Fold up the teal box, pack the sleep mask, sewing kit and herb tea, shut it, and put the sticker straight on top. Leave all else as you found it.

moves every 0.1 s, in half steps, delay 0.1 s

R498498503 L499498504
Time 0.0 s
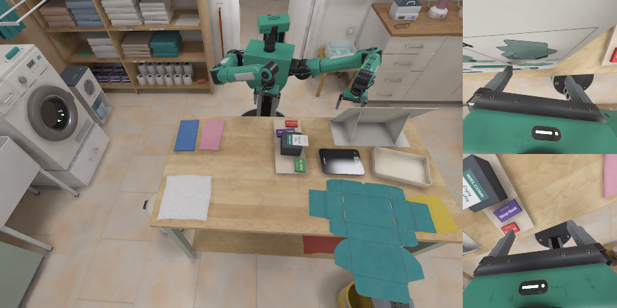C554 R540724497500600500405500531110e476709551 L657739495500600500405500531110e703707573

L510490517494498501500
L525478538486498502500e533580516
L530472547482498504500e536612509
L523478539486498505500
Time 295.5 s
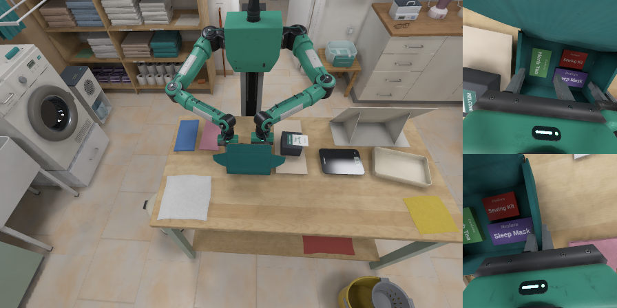C554 R486768444498597474400500508009e415709517 L532751434498599488400499505060e611690492

L587470496518474516500
L581470497520474517500e559498518
L572474496520472517500e550498516
L562478493520472517500
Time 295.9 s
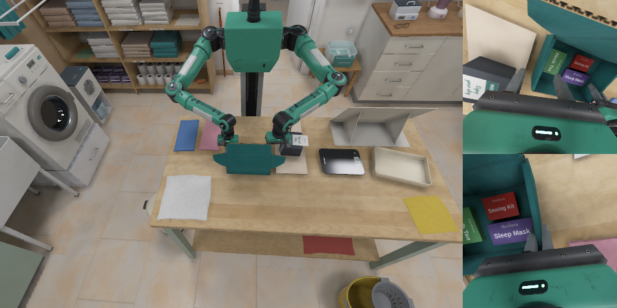C554 R486768444498597474400500508009e415710517 L549745433487599501402487484060e625690496

L554484490520474517500
L548488488520474517500
L544490487520472517500
L541490488520472517500
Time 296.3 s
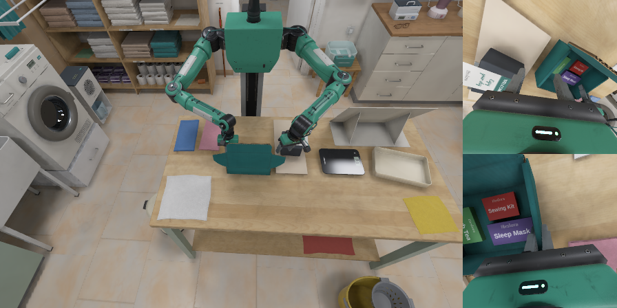C554 R486768444498597474400500508009e415710517 L560742430473596511410479463060e631692499

L543490489520472517500
L542490486520472517500
R500506510 L538490485520472517500
R502506521 L529492487520472517500
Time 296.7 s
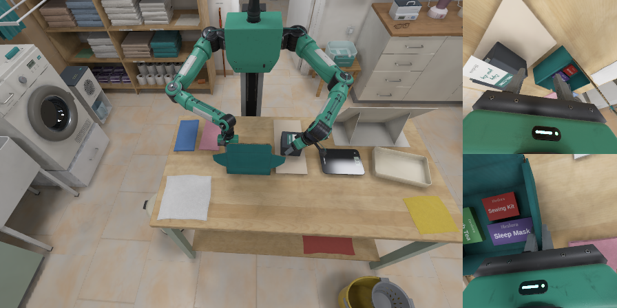C554 R486768444498597474400500508009e414710517 L568740427458589518423476442060e633695500

R502506534 L513494485520472517500
R501506546e485502511 L496496485519472519500e480508493
R501506550 L487496483519472519500
R502506548 L489496482520472517500
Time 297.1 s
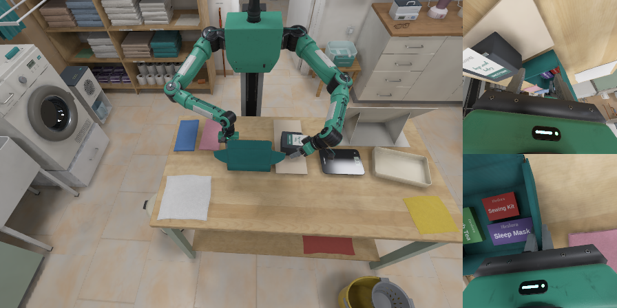C554 R487768452498597474400500508009e411710520 L569740423443580520440477423060e632697500

R503506540 L490498483520472517500
R502506528 L491498481520472517500
R500506517 L491498481520472517500
L489496482520472517500
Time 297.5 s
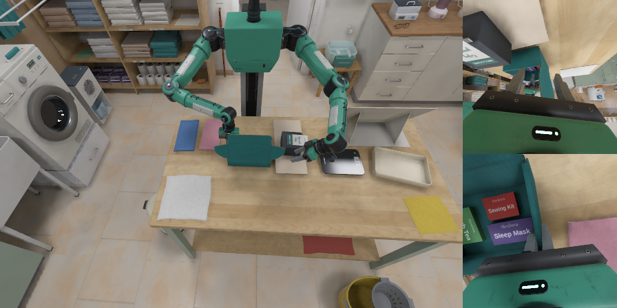C554 R487768457498597474400500508009e409710521 L568740418430569519460483410060e628700499

L489498482519472519500
L484498481517472517500
L474498478520472517500
L464500479520474517500
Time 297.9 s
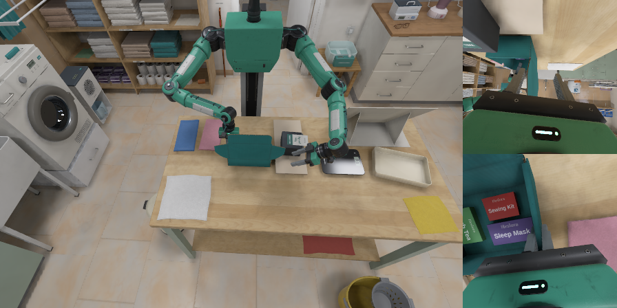C554 R487768457498597474400500508009e409710521 L564740414418557512481494402060e626704499

L449502485513480512500
L442502495509486509500
L457500501504492505500
hold
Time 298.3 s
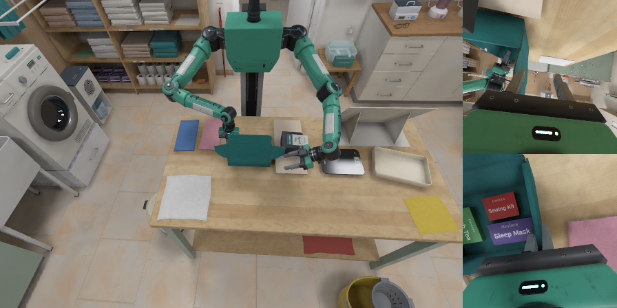C554 R487768457498597474400500508009e409710521 L554740411414550507492501400060e622708499

hold
hold
L498498516e510498503
L496498529500500500504
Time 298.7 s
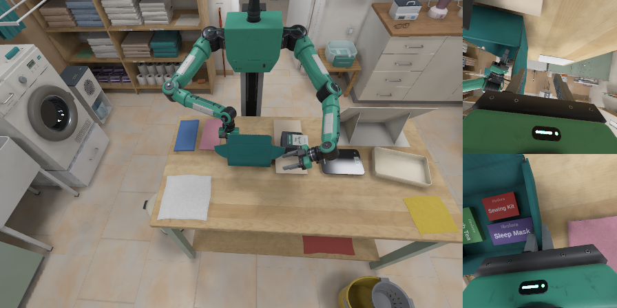C554 R487768457498597474400500508009e409710521 L554740412414550507492500400060e624708499

L499496536
L497498535
L495498534
L492498534
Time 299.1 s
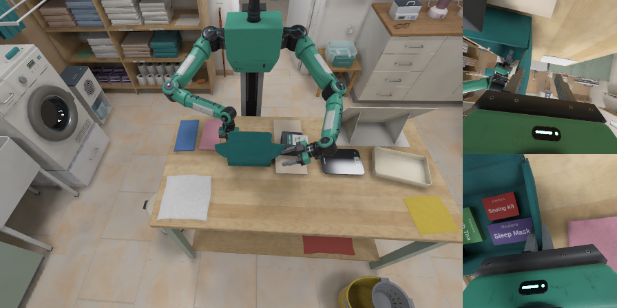C554 R487768457498597474400500507009e409710521 L554740419413550507493500400064e632710504

L490498535
L487498535500500500505
L483498530
L477500525500500500503
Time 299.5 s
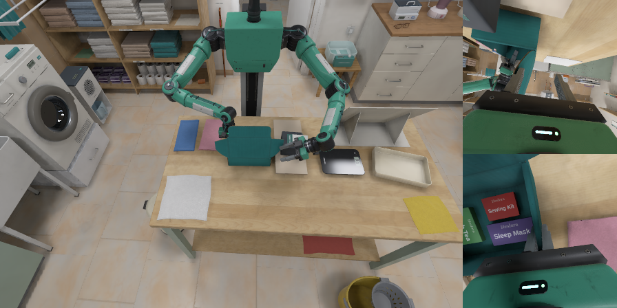C554 R487768457499597474400500507009e409711521 L552740425414550506493500400064e637711507

L472500522
L468498516500500500504
L465498511
L463498507
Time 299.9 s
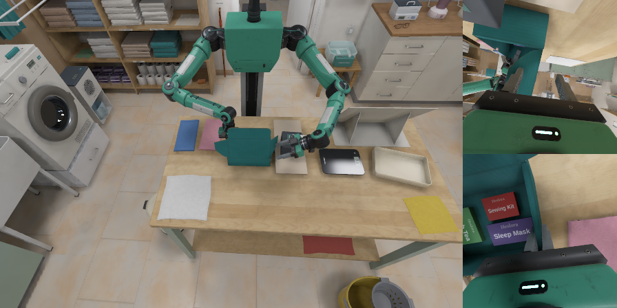C554 R487768458498597474400500508009e409711521 L546740428414550507492500400068e637712507

L463498503499500502500e479500487
L464498501499500504500e478500489
L464498501
L465500504499498504494
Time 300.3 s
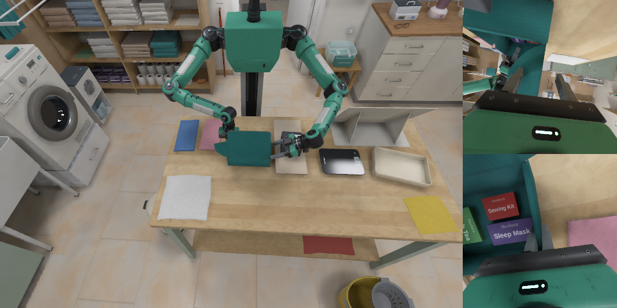C554 R487768458498597474400500508009e409710521 L539740429413548507492500400068e634713506

L465500507501498506500
L468500506501500506488
L472498502499500504500
L475498497499498504488
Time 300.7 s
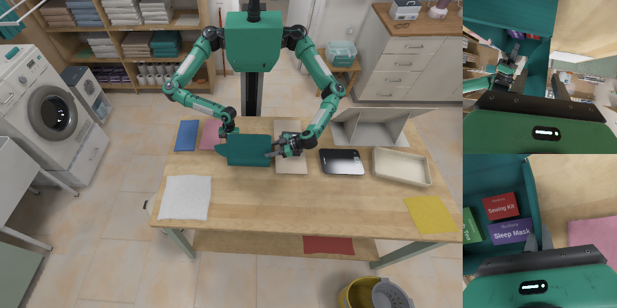C554 R487768458498597474400500508009e409710521 L533740430411545508492500400050e632714505

L480500493
L485500489500500500490
L493498490500500500484
L496498492
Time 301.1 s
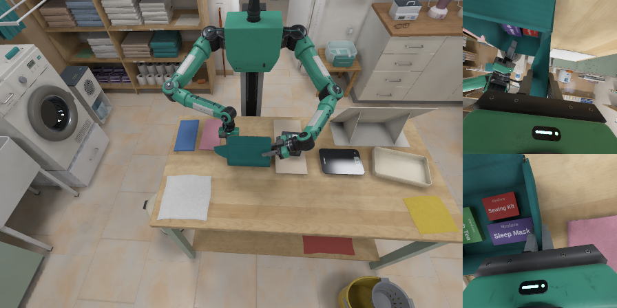C554 R487768458498597474400500508009e409710521 L530740427410544507492500400023e627715504

L498500496
hold
hold
L500498500500500500490
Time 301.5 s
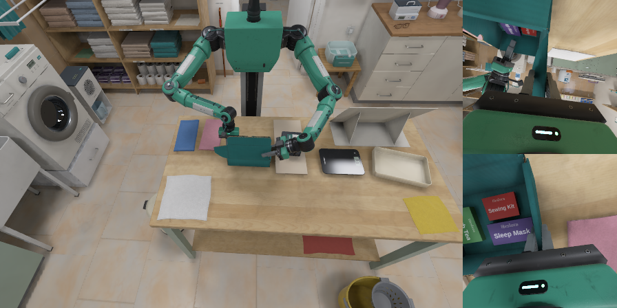C554 R487768458498597474400500508009e409710521 L530740427410544507492500400023e627715503

L499498502500500500490
L499498502500498500495
hold
hold
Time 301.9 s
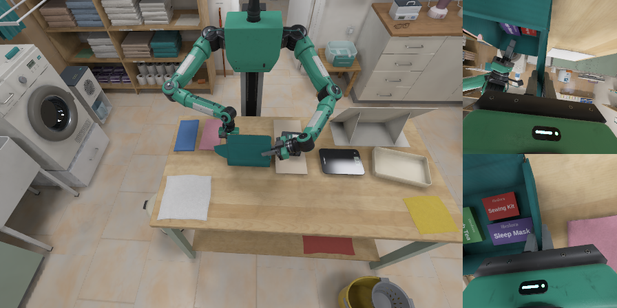C554 R487768458498597474400500508009e409710521 L530740427410544508492501400010e627715503

hold
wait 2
L500498500498498499500
hold
hold
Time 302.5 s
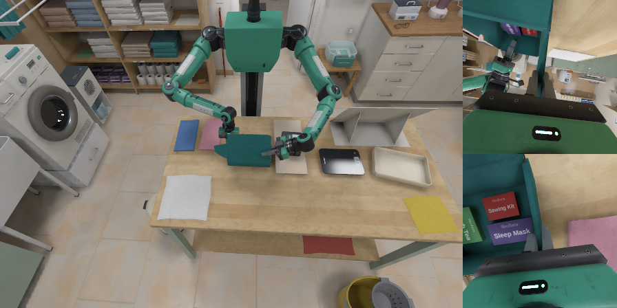C554 R487768458498597474400500508009e409710521 L530740427411544508491501400009e626715503

L525494496
L550486492497498498512
L569480491496496495500
L572474493498496493512
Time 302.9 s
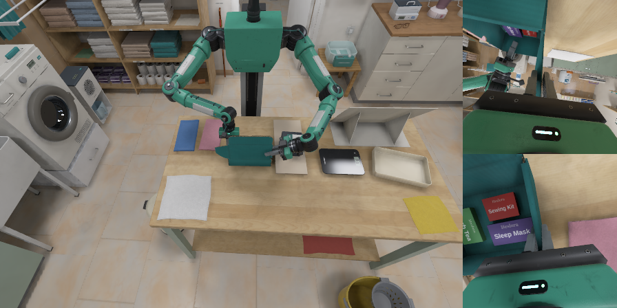C554 R487768457498597474400500507009e409710521 L538738425411545507492500400021e631713504

L556468498500500490500e527466500
L541460498499500484504e517456493
L530452500500500480500e510452490
L523448502500500480504e504450488
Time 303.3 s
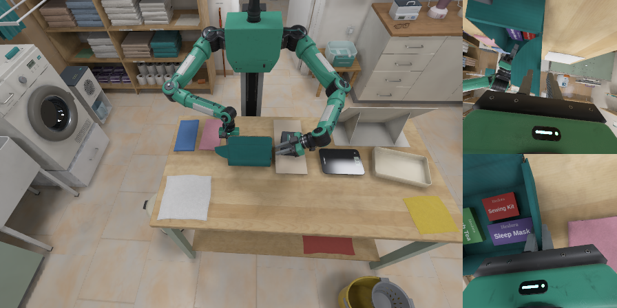C554 R487768457498597474400500507009e409710521 L548731424416554506493501400029e636705504

L506446502501502481500
L489444502500502480503
L480444503501500478500
L479444502501500478504
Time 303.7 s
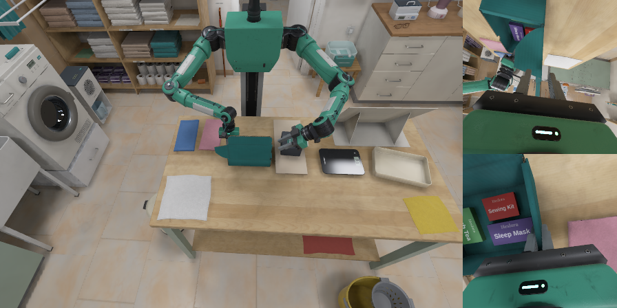C554 R487768457498597474400500508009e409710521 L548719424425566507492502400036e635695501

L466456502500500480500
L453472503500500480500
L444482506500500480500
L441488506500500483500
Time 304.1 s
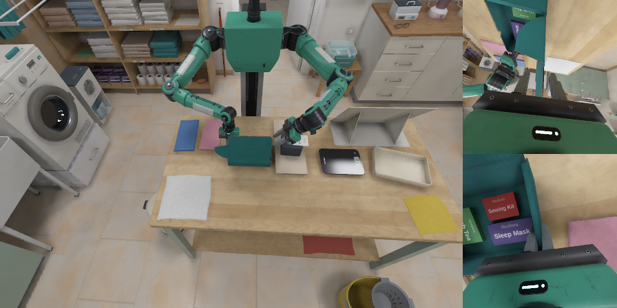C554 R487768457498597474400500508009e409710521 L540713425434575507493503400040e629688498

L438494507499500487500e446476478
L438500507500500490500e445482480
L436502506500500493500e444486482
L441504506499502494500
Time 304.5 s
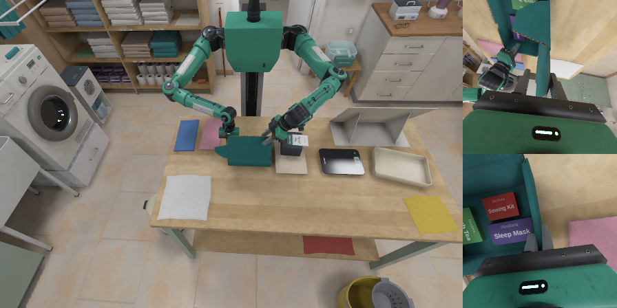C554 R487768457498597474400500508009e409710521 L526713426442581508493504400040e617682493

L464502506
L486498505
L500498503500498500500
hold
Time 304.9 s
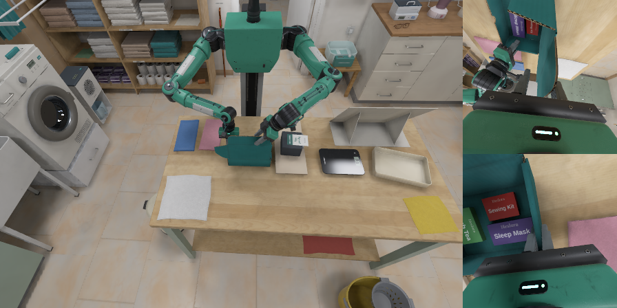C554 R487768457498597474400500508009e409711521 L521713426443582508492504400040e613681492

hold
L497498500502500501460
L498498499
hold
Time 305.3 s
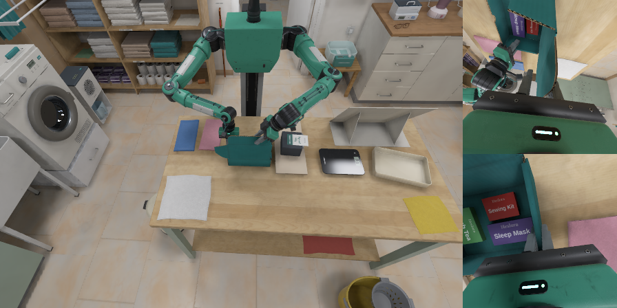C554 R487768457498597474400500508009e409711521 L521713426443582508493505400019e613681492

hold
hold
hold
L501498506496500499500
L501498508488500499500
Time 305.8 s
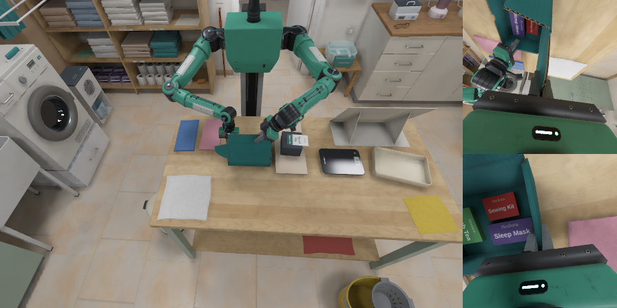C554 R487768457498597474400500508009e409711521 L521713426443582507493504400002e613681492

L502498511477500501500
L501498513469500502500
L501500513464500501500
L502500511464500501500
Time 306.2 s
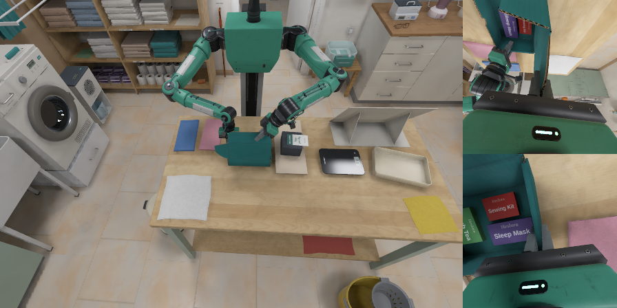C554 R487768457498597474400500508009e409711521 L521713428441581491493484402002e622682495

L500500510464500501500
L500500507464500501500
L501500506464500501500e534500515
Re501500498 L501500506464498501500
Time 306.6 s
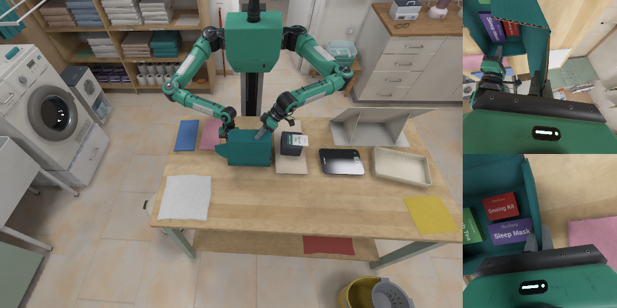C554 R487768457498597474400500508009e409711521 L521713430440575472493460409002e630683498

L501500508464498501500
L501502508464500501500
L502502507463500503500
L501502506463500503500
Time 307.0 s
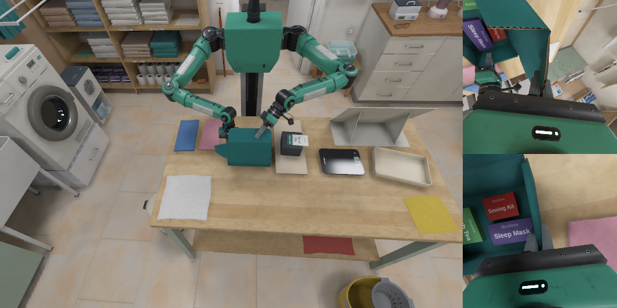C554 R487768457498597474400500508009e409710521 L521714431439564454494438422002e637684501

L501502506464500501500
L500502507464500501500
L500502507463500503500
L501502506463498503500
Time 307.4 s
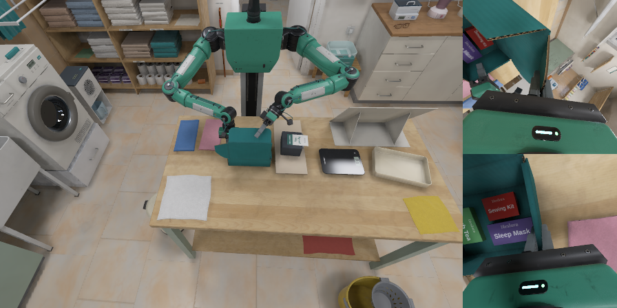C554 R487768457498597474400500508009e409710521 L521715433437550440495420440002e641691504

L499502504463498503500e503578517
L499502504463500503500e496594522
L499504504463500503500e493600527
L499504504465498504500e489600529
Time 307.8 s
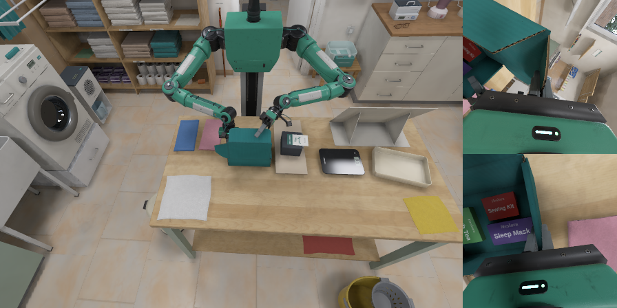C554 R487768457498597474400500508009e409710521 L521716433436531429497408462002e641708509

L499504504465498504500e484600533
L499504502463498503500e479600536
L499504502463498503500e474600543
L500506500466498502500e470594545
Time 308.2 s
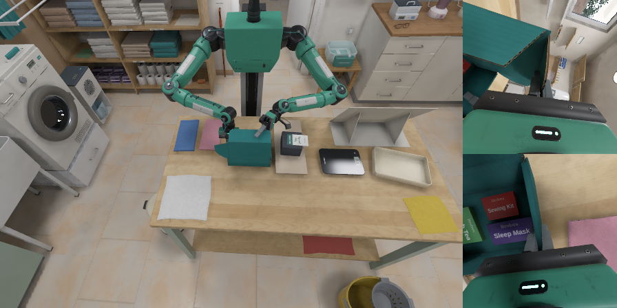C554 R487768457498597475400500508009e409710521 L521718434436511424499401487002e638728516

L499506502466498502500e463592547
L499506502465498504500e455594551
L500506500465498504500e448590554
L500506500468498504500
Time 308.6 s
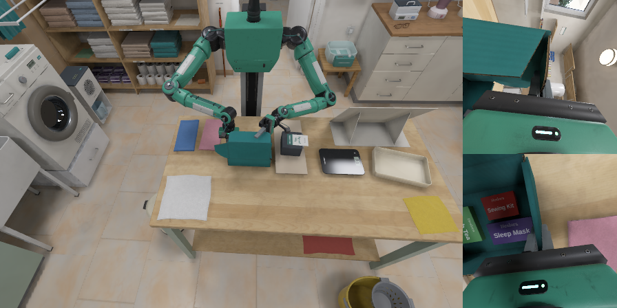C554 R487768457498597475400500508009e410710521 L521720434436490424501401512002e631747527

L500504500479498502500
hold
hold
hold
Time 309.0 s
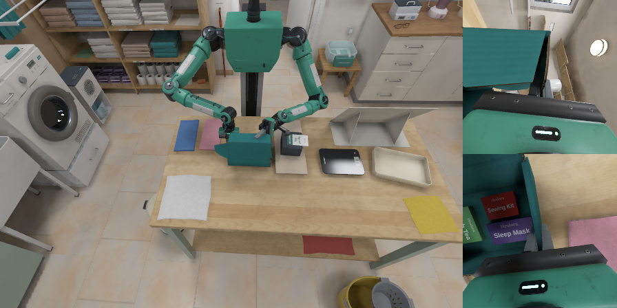C554 R487768457498597475400500508009e410710521 L521720434436483425502402520002e627752531

R499502502497500500521
R500498500 L500500503
hold
R500490503
R499462512
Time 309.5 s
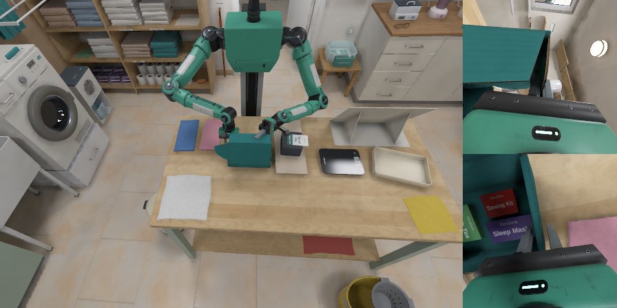C554 R487768457498597474400500508030e409710521 L521721434436483425501402520002e627753532

R499430519
R496422519502502497500
R490430517506506495494
R480450507511514488500
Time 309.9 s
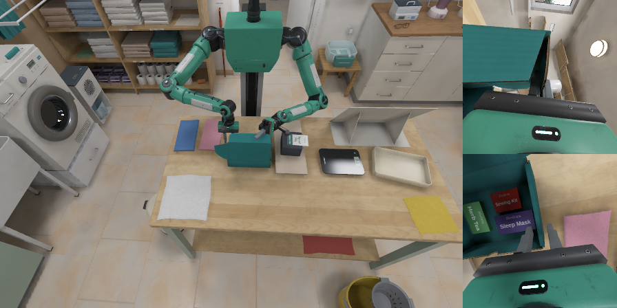C554 R486755460499597475400501509030e406704521 L521721434436483425501402520002e627753532

R471464499516522482493
R465472494518526479500
R465472494518526479496
R465472494520526480500
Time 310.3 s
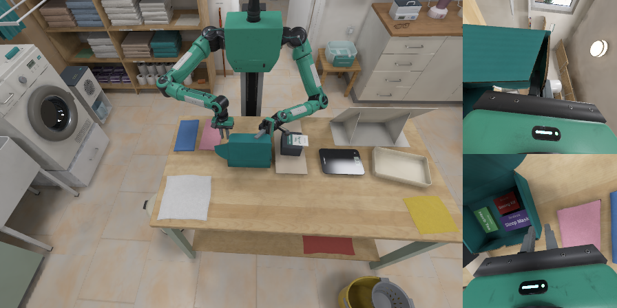C554 R480747460509599485404512525016e401703525 L521721434436483425501402520002e627753532

R468474494520526480497
R472480487518526479500
R476486482518526479497e494500505
R478490476518526479500
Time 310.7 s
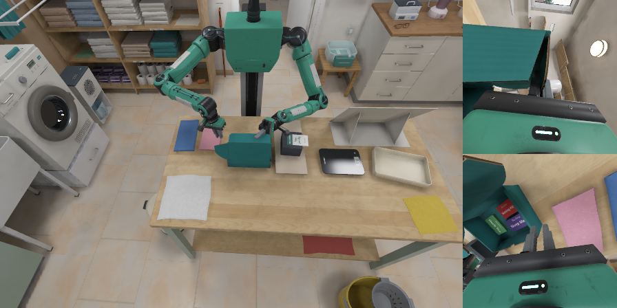C554 R474743458521598495412521543013e399704527 L521721434436483425501402520002e627753532

R479490475518526479500
R480490473518526479500
R480490473517526480497
R480490476517526480500
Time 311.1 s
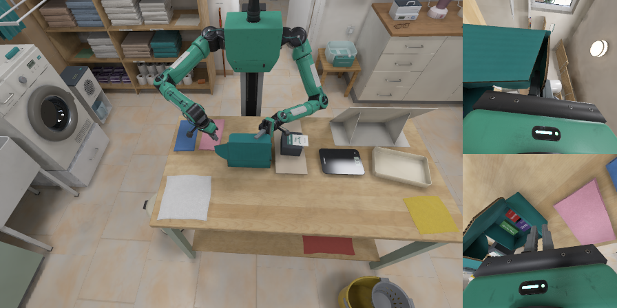C554 R469741451538592503428527564003e399705528 L521721434436483425501402520002e627753532

R480492476518526479495
R482490474518526479500
R483490473518526479500
R488494472517526480500
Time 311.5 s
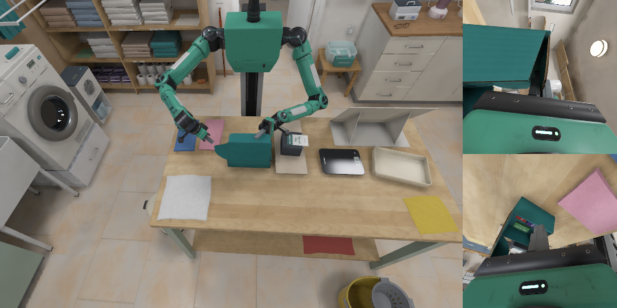C554 R464739445553584507447527580000e400707527 L521721434436483425501402520002e627753532

R497498470517526480500
R500500470518526479500
R499500467518526479500
R498500469518526479500
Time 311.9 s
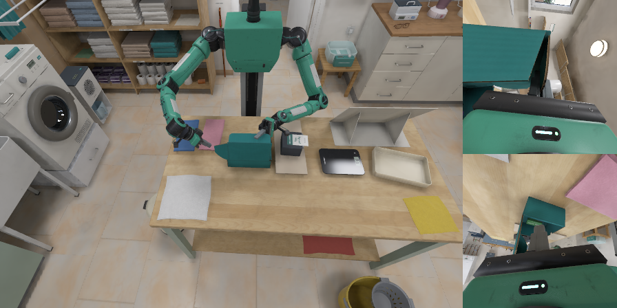C554 R463739439567574506467522592000e404709525 L521721434436483425501402520002e627753532

R501498468517526480500
R499498467517526480500
R501498468518526479500
R510500470518526479500
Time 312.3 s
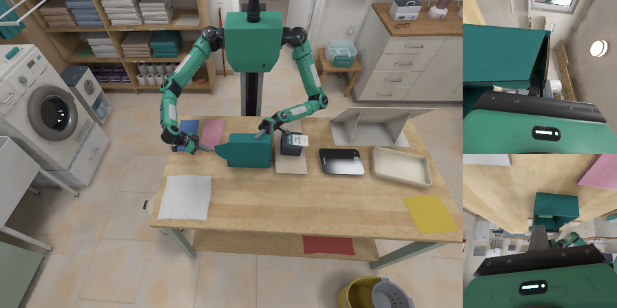C554 R462739431578562501488513599000e408712523 L521721434436483425501402520002e627753532

R520502473517524480500
R540500482513520485500e520512490
R552500493510514490500e516510495
R537498500505508494500
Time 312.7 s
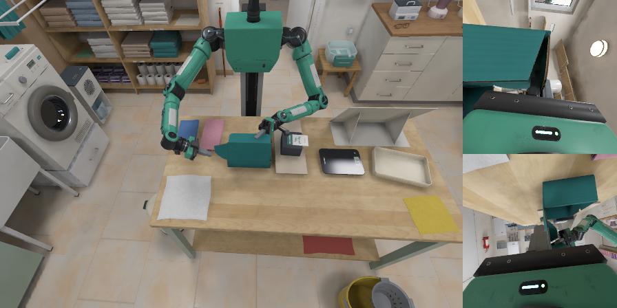C554 R467740426585552496504502600000e411714522 L521721434436484425501402520002e627753532

R516496502
hold
hold
R507498515
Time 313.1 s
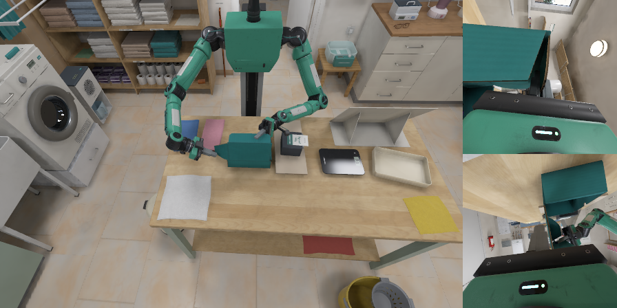C554 R471740425586550494507500600000e412715522 L521721434436483425501402520002e627753532

R513498527
R509498536
R503498537
R506498536
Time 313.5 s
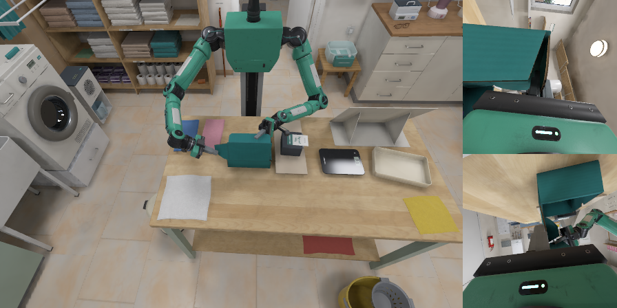C554 R473740430586550493508500600000e407718527 L521721434436483425502402520002e627752531

R510498534 L503498500
R516498532
R522498531
R526500529
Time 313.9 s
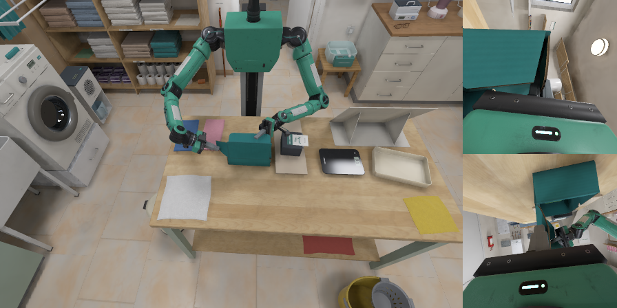C554 R475740437586550493508500600000e403720531 L521721434435484426502402520002e628752531

R530500524
R531500518
R534500515
R531500518
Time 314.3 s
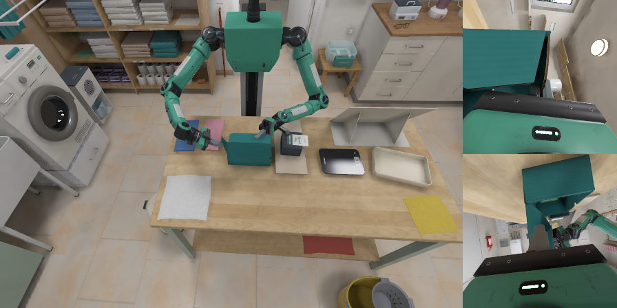C554 R481740441586550493508500600000e403722532 L521721434436484425501402520002e627752532

R530500524e496500502
R526498526
R521496525
R514498518
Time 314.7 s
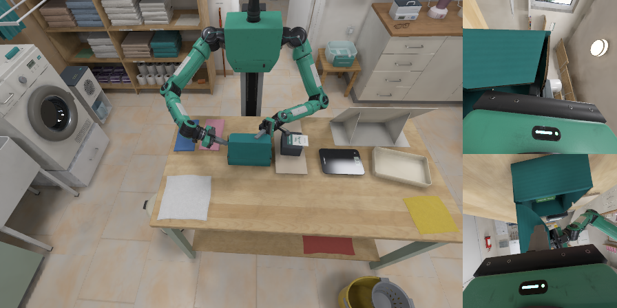C554 R487740445586550493508500600000e401722534 L521721434436484425502402520002e627753531

R509498509
hold
hold
R502498504 L500496507
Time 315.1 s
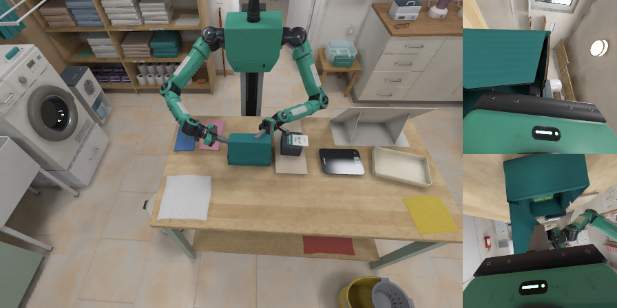C554 R488740446586550493508500600000e401722534 L521721434436484425502402520002e627753531

R501498506 L501496513
R501500508 L501496518500500500500
R503502510 L502498521502500501500
R503502510 L501498523502500501500
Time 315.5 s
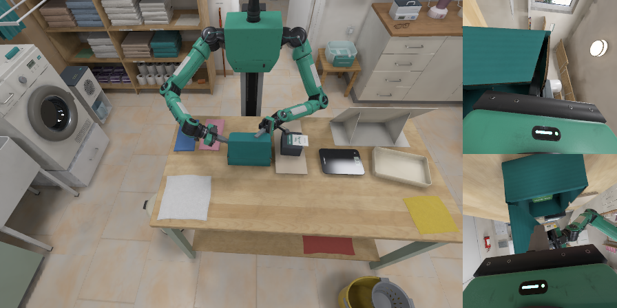C554 R488741447586550494507500600000e400723535 L522721436436484425501402520002e628753533

R502502511 L501500526
R500504510 L501500526503500500500
R501504508 L501502526
R504502508 L501502523
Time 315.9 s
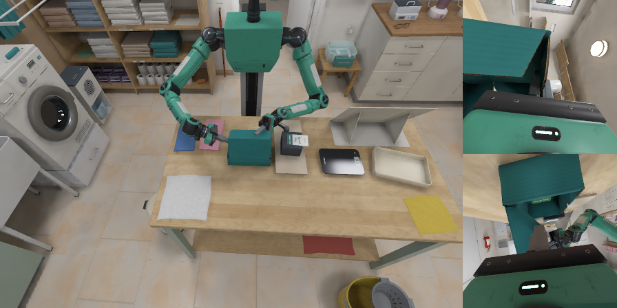C554 R488742449586550494507500600000e400723536 L522721441437485424501402518002e630754535

R504502508 L500502520500502500500
R501502506 L501500513
R500500503
hold
